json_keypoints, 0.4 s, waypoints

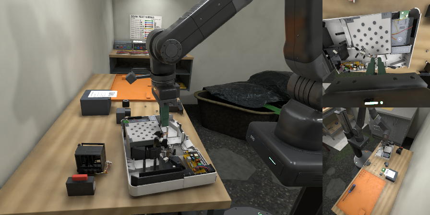R 514 3 99, -8 -1 -100, 19 -98 0, 8. Camera 566 523 379, -7 -91 -41, -100 6 5
{"arm": {"points": [524.2, 4.7, 218.9, 511.5, 16.6, 99.4, 516.7, -10.5, 99.3]}}

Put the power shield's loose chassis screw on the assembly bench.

{"arm": {"points": [543.3, -140.6, 217.3, 508.3, -130.1, 102.3, 511.4, -155.1, 101.8]}}
